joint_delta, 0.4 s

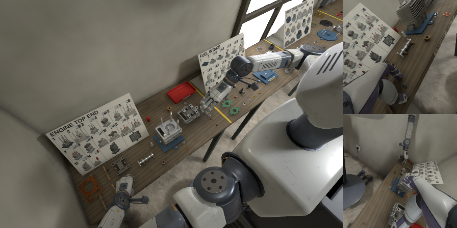R joints 68 61 -77 131 93 -58 -26, 357 -117 260, 0 0 -100, -2 100 0, 96, tips 14 -28 114, 21 121 115, 4 122 115, -13 123 112, -28 118 91. L joints 60 89 -120 107 -65 -4 132, 324 427 26, 0 1 -100, -89 46 1, 42, tips 15 -20 125, 23 -77 126, 6 -76 126, -10 -40 66, -21 -39 60. Torso joints 832. Base. Camera 88 344 950, 44 -31 -84, -58 -82 0

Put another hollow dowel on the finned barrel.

R506500504501507495502500t500500500i500500499m500500500r500500500l499500500 L492492501492397492605475t500488498i500511499m500511498r500500500l499500499 T495 B500500500
